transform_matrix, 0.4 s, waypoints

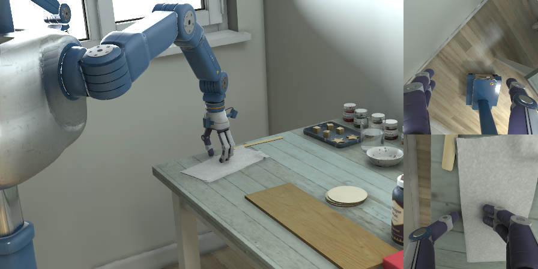R 638 -285 18, 1 2 -100, -52 -86 -2, 44, tips 0 -31 145, 12 30 146, -12 30 146. L 659 225 229, 0 0 -100, 0 -100 0, 126, tips 0 75 145, 12 -74 147, -12 -74 147. Camera -1117 -874 759, 88 32 -34, 31 -95 -8
right matrix: 0.856 -0.516 0.012 0.638 -0.517 -0.856 0.021 -0.285 0.000 -0.024 -1.000 0.018; gripper: 0.044; thumb: 0.000 -0.031 0.145; index: 0.012 0.030 0.146; middle: -0.012 0.030 0.146
left matrix: 1.000 0.001 -0.002 0.659 0.001 -1.000 0.001 0.225 -0.002 -0.001 -1.000 0.229; gripper: 0.126; thumb: 0.000 0.075 0.145; index: 0.012 -0.074 0.147; middle: -0.012 -0.074 0.147

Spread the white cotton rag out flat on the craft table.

right matrix: 0.855 -0.519 0.013 0.635 -0.519 -0.854 0.026 -0.290 -0.003 -0.029 -1.000 0.018; gripper: 0.033; thumb: 0.000 -0.024 0.145; index: 0.012 0.024 0.146; middle: -0.012 0.024 0.146
left matrix: 1.000 0.001 -0.001 0.660 0.001 -1.000 0.002 0.225 -0.001 -0.002 -1.000 0.228
